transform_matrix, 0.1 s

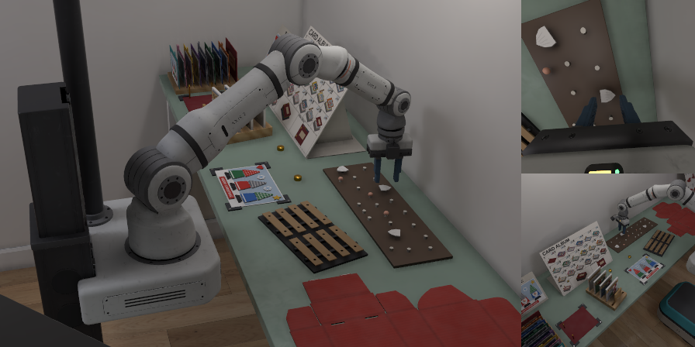R 702 233 51, 0 0 -100, 98 -18 0, 41. Base. Camera -108 -1360 1035, 24 84 -48, 96 -28 0
matrix: 0.184 0.983 0.005 0.702 0.983 -0.184 -0.002 0.233 -0.001 0.005 -1.000 0.051; gripper: 0.041
base: 0.000 0.000 0.000

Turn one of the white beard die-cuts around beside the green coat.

matrix: 0.180 0.984 0.008 0.701 0.984 -0.180 -0.001 0.233 0.001 0.008 -1.000 0.051
